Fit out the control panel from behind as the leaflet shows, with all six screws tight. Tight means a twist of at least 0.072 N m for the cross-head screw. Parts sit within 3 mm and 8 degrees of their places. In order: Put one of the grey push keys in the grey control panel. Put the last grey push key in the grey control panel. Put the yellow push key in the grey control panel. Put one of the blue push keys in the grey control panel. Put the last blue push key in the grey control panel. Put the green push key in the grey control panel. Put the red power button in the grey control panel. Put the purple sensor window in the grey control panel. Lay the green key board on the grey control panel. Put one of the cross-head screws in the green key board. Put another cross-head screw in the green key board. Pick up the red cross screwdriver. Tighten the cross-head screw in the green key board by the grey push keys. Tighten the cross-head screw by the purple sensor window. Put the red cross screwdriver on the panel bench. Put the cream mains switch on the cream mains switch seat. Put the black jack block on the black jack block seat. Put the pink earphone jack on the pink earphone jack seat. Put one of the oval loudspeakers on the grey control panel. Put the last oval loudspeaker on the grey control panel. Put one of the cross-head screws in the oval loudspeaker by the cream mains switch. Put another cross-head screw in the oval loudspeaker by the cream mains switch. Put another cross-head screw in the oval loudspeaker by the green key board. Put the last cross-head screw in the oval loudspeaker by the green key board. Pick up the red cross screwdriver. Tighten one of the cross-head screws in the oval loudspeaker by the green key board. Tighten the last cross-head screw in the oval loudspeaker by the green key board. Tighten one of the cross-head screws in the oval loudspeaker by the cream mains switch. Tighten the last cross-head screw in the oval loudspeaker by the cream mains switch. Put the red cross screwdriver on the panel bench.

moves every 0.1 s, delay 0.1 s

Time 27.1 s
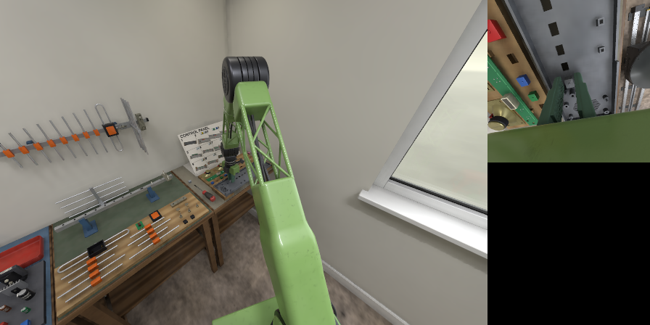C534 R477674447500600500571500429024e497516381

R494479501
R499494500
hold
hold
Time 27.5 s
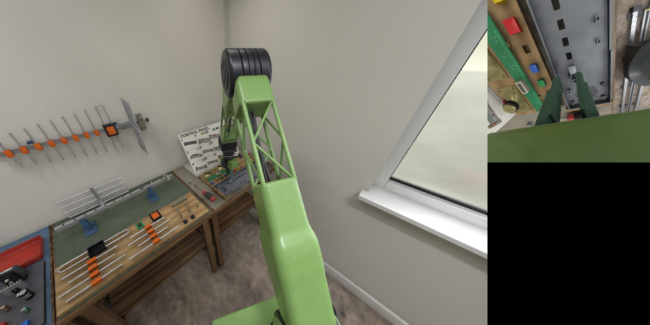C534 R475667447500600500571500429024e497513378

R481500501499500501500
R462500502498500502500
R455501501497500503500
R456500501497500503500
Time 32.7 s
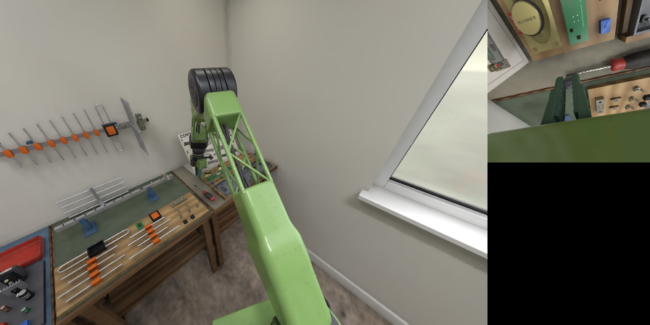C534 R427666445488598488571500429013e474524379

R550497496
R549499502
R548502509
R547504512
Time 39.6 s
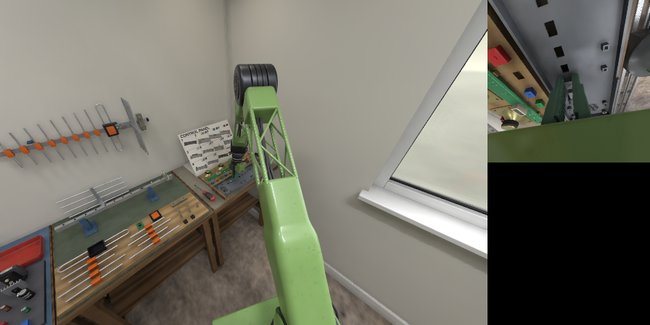C534 R481677451487598488570501429013e505523390

R501502498
R500502499499501499500
R499502500
R498503501
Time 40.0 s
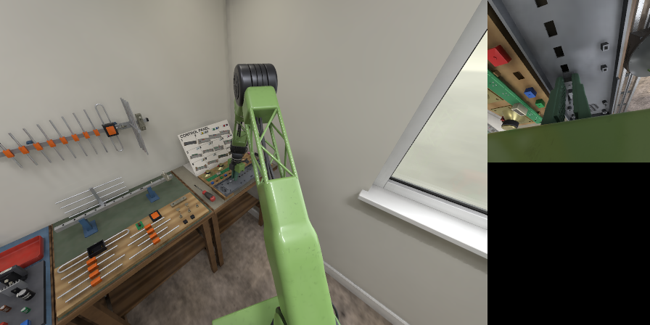C534 R481677451487598488570500428013e504523390

R498503501
R498502501
hold
R499502500
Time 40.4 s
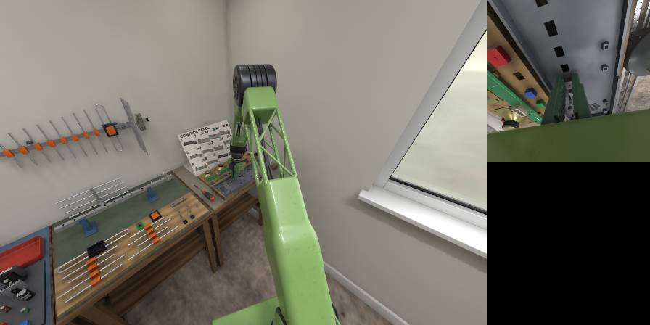C534 R480677451488598487570499428013e504523390

R499503500
R497503500
hold
R497502500
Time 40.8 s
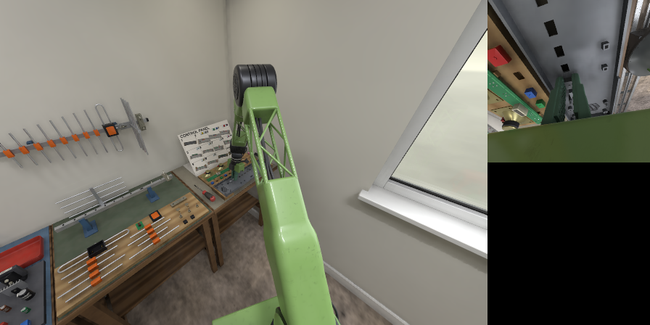C534 R480677451488599488570499428013e504523390

R500500500500500500500
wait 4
R499500500500500500514
R499500500500500500507
hold
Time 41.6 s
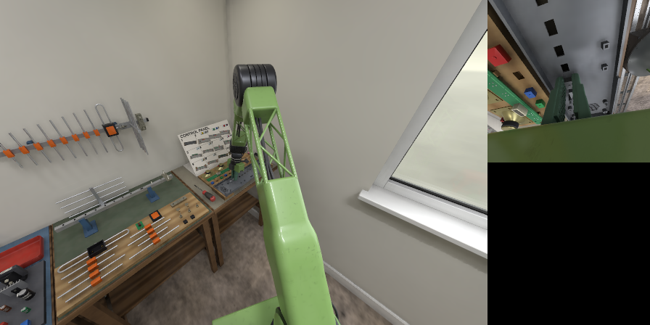C534 R480677451489599488570499429015e504523390

hold
hold
hold
R500494500
R500488501
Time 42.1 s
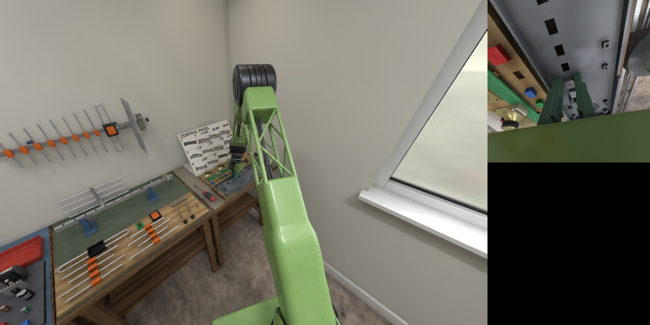C534 R480677450488599487570499428020e504523389

R501486506
R502489514
R504493525502500498500
R506497534505500496500
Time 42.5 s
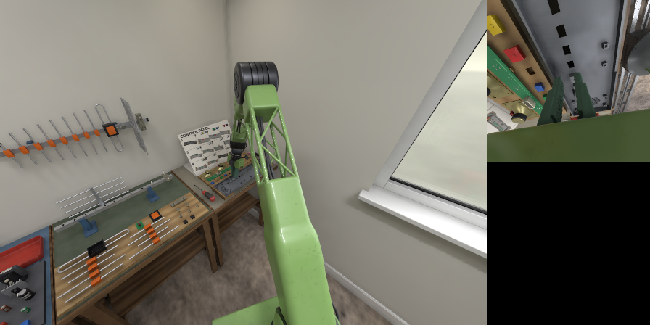C534 R481671457490599489570499428020e505522389

R507499539506499495500
R508499540506499495500
R507500539506500495500
R507500537505500495500
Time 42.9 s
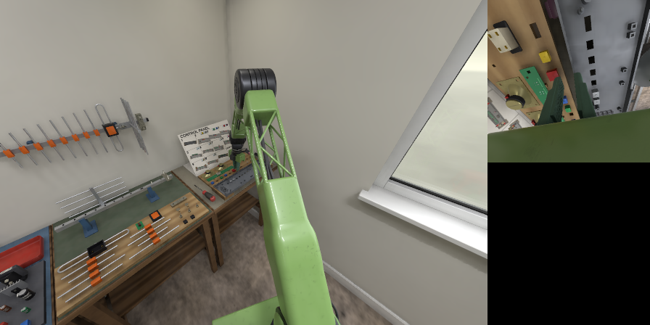C534 R485671474497600497570500429020e504528394

R505504526504500497500
R503510514
R501510508
R500511506
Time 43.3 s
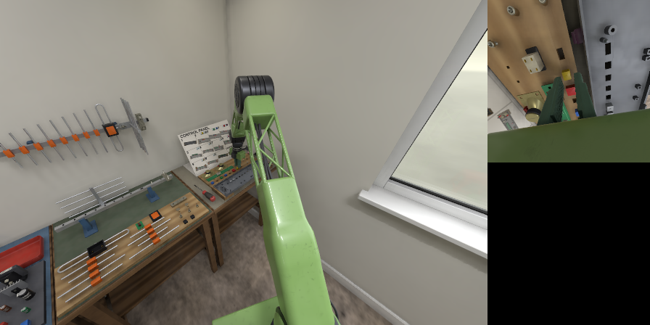C534 R486674482500600500570500429020e504533399

R500509503
R500507501
R500506500
R500506500
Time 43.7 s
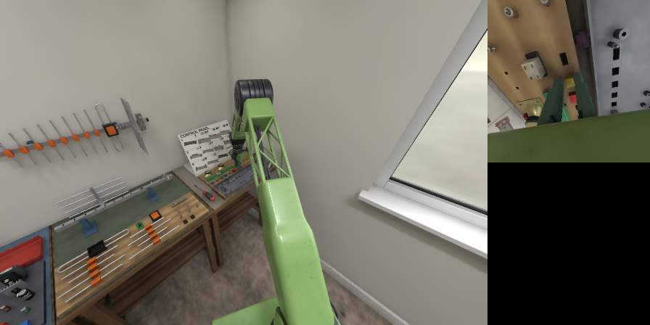C534 R486677483500600500570501429020e504535400

R500504500
hold
hold
R500500500500500500488
hold
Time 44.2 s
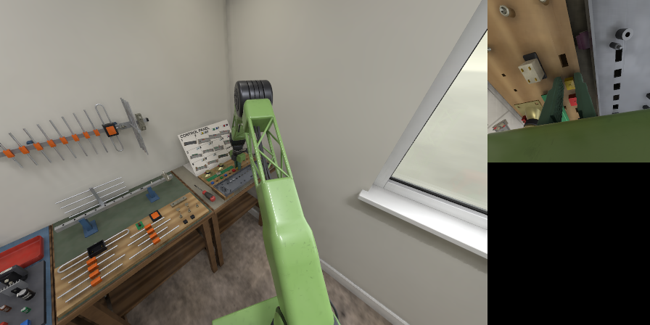C534 R486679483500600501570501429020e504536401

hold
hold
hold
R500500500500500500495
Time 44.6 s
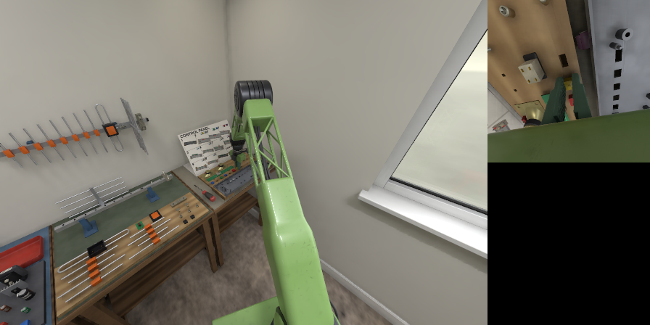C534 R486679483500600501570501429013e504536401

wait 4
R500495500
R500489500
R500481497
R500478493
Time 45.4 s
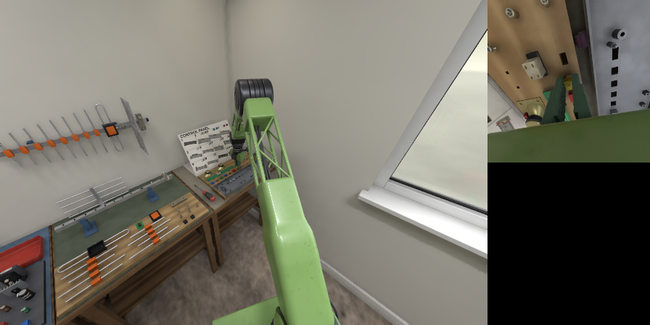C534 R486674483500600501570501429013e505533398

R500485481
R499496470499499500500
R499498465
R500498465
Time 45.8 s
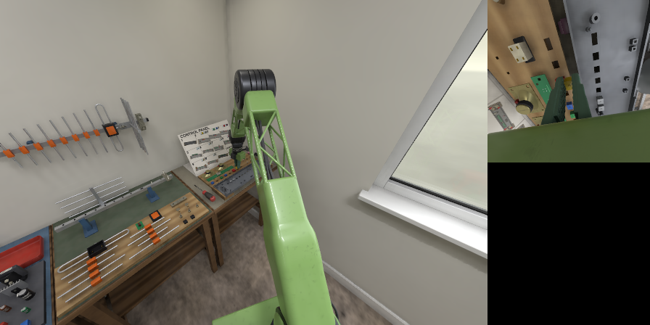C534 R486670471500600500571501430013e504525391

R500498465
R500500467
R500505477
R499510488
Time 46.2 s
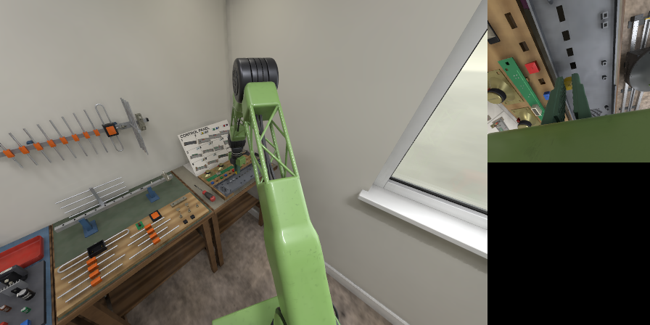C534 R486670458500600500571501430013e504519386

R499513494
R500511494
R501508497
hold
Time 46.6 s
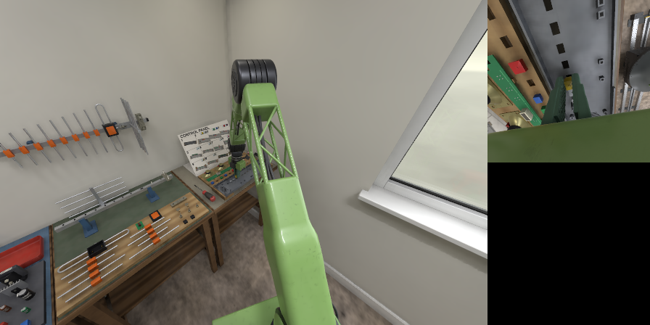C534 R486675455500600500571500430013e503520387

R500500500
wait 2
R499501500
R499502501
R499503501500501499500
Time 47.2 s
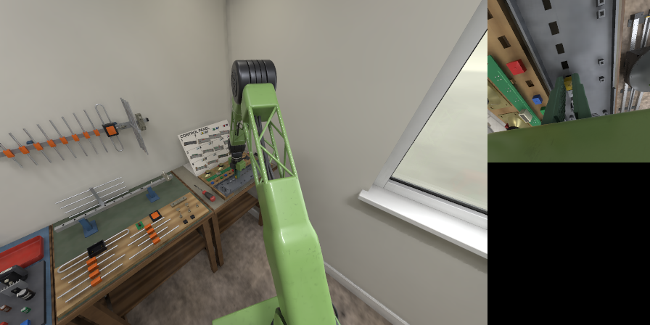C534 R486675455500600500571500430013e503520387

hold
R500502500
hold
R500502500
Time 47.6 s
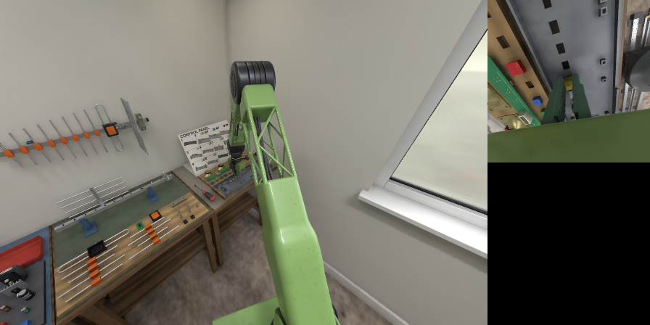C534 R485676456501600500570500429013e502521388

R500502500
R500503500
R500502500
R500502500
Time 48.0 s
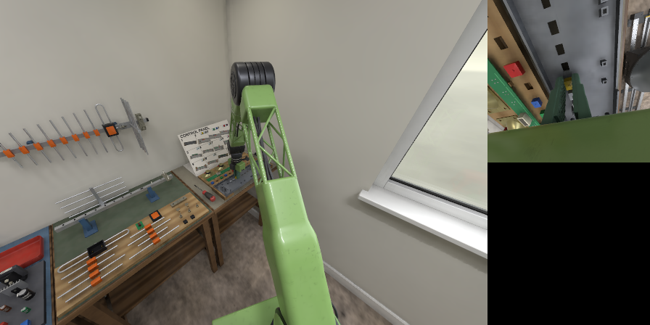C534 R485677456501600500570499429013e502522388

hold
R500501500
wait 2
R500500500500500500514
R499500500500500500507
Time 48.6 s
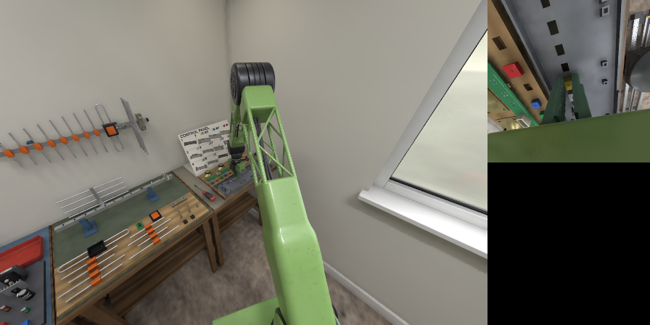C534 R486678456501600500570500429013e502522388

hold
hold
hold
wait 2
R501494500
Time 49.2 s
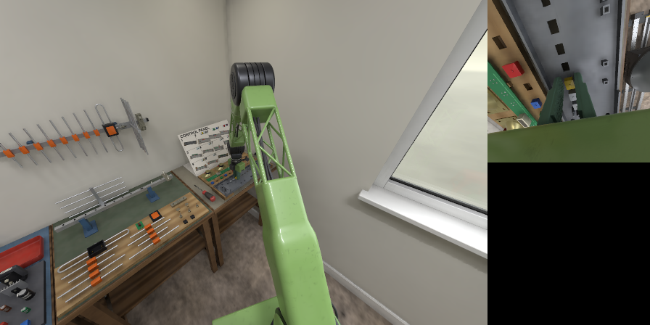C534 R485678456501600500570500429020e502522388

R500488500
R497485501
R491487504
R480492508
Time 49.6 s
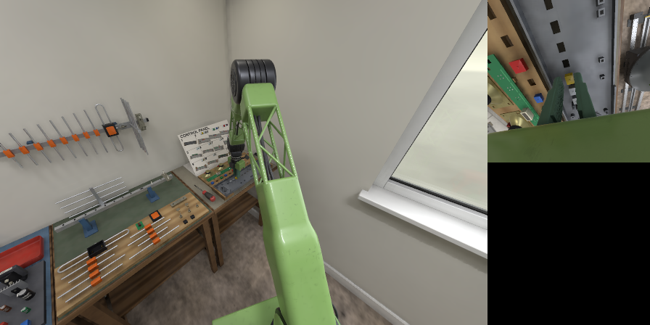C534 R484673456500600500570500429020e502519386

R471496512500499501500
R466499514
R468499513
R479504509
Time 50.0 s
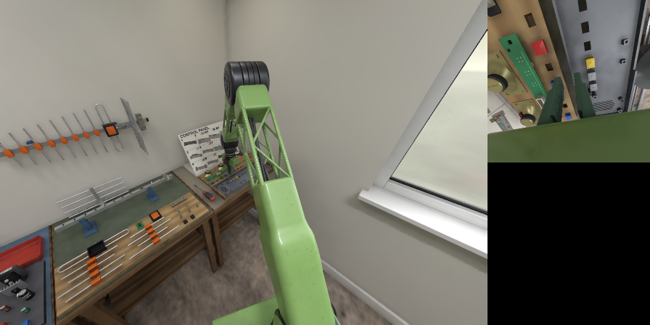C534 R472671461500600500571500430020e494523387

R491509504
R496511502
R496510501
R498508501
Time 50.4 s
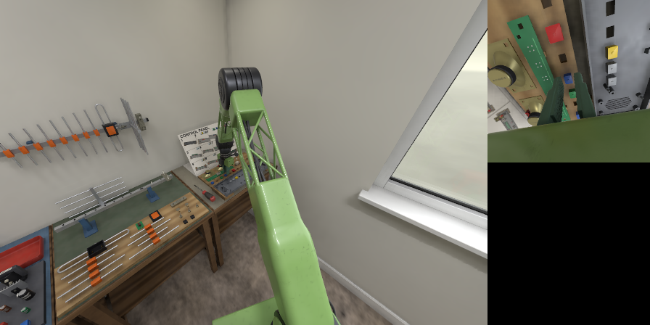C534 R467675463500600500571500430020e492526389

R500507501
R500507500
R500506500
R500504500
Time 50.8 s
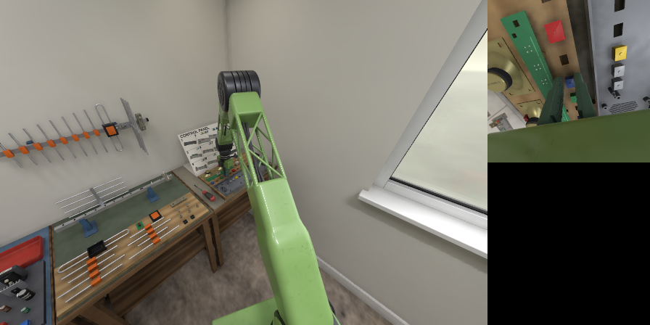C534 R467677464500600500571500430020e491528391

hold
hold
hold
R500500500500500500488
hold
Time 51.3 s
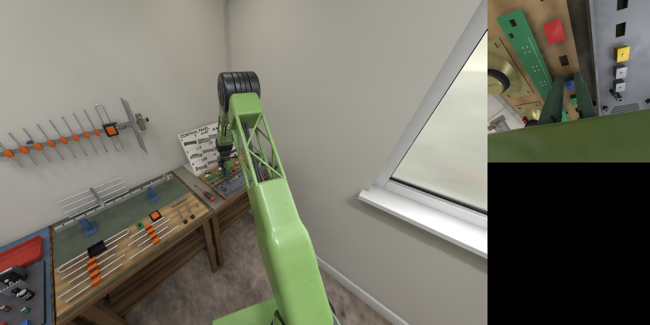C534 R467678464500600500571500430020e491528391

hold
hold
hold
R500500500500500500495
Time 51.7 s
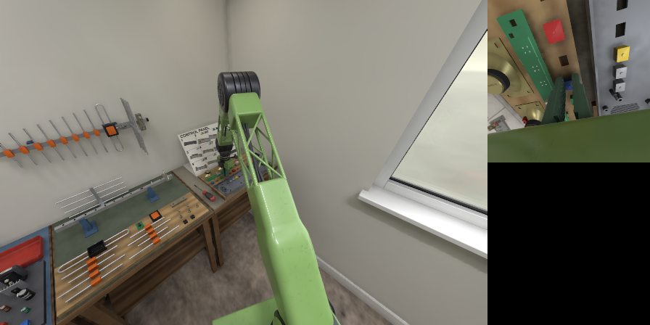C534 R467678464500600500571500430013e491528391

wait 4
R500495500
R500489500
R503482499
R508479499
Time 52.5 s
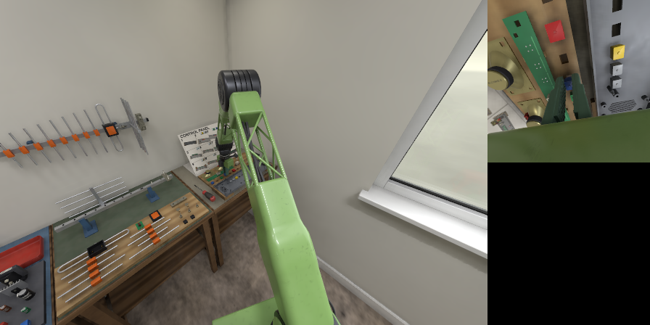C534 R467674463500600500571500430013e492526389

R523484498
R538494496500501500500
R545499494
R542499494
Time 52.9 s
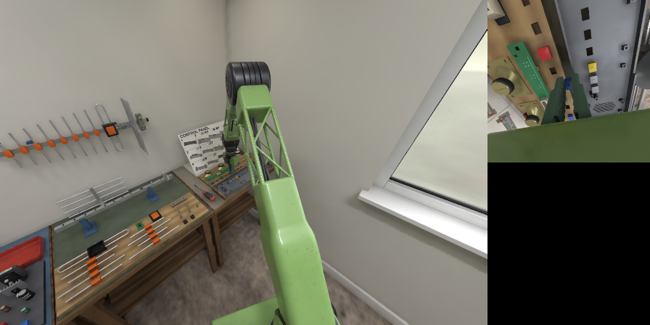C534 R482670462499600500571501429013e502520387

R527504496500500499500
R512510499
R505513499
R505512499
